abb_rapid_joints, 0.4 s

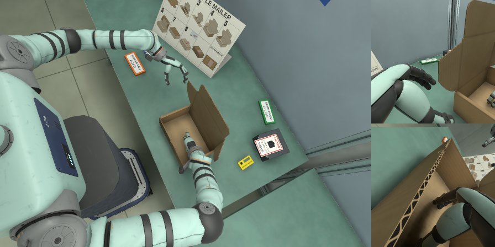R joints 76 37 -120 81 14 6 51, 454 -91 11, 18 1 -98, 13 99 4, 81, tips 11 -11 102, 17 87 105, 3 87 104. L joints 26 43 -26 88 103 -55 21, 497 164 155, -14 -68 -72, -95 30 -10, 60, tips 13 -3 104, 17 -75 106, 3 -76 106. Torso joints 391. Base. Camera 231 -233 971, 25 24 -94, 89 -44 12
T_ROB_R: MoveAbsJ [76.2,36.9,-119.8,81.0,13.6,6.3,50.5], vmax, fine, tool0;
T_ROB_R: g_MoveTo 80.6;
T_ROB_R: Set_thumb [10.7,-11.5,102.3];
T_ROB_R: Set_index [17.3,87.0,104.9];
T_ROB_R: Set_middle [3.1,87.2,104.5];
T_ROB_L: MoveAbsJ [26.4,42.6,-25.7,88.2,103.0,-55.0,20.8], vmax, fine, tool0;
T_ROB_L: g_MoveTo 59.7;
T_ROB_L: Set_thumb [12.9,-3.2,104.3];
T_ROB_L: Set_index [17.4,-75.2,105.5];
T_ROB_L: Set_middle [3.0,-75.7,105.6];
Set_torso [391.1];
Set_base [0.0,0.0,0.0];

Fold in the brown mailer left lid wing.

T_ROB_R: MoveAbsJ [75.3,35.5,-120.5,78.6,13.5,7.2,50.5], vmax, fine, tool0;
T_ROB_R: Set_thumb [12.8,-8.4,103.6];
T_ROB_R: Set_index [18.2,86.1,105.2];
T_ROB_R: Set_middle [3.1,87.0,105.5];
T_ROB_L: MoveAbsJ [24.9,40.8,-24.8,87.8,96.4,-45.7,34.6], vmax, fine, tool0;
T_ROB_L: g_MoveTo 60.0;
T_ROB_L: Set_thumb [13.0,-3.0,104.3];
T_ROB_L: Set_index [17.4,-75.4,105.5];
T_ROB_L: Set_middle [3.0,-75.9,105.6];
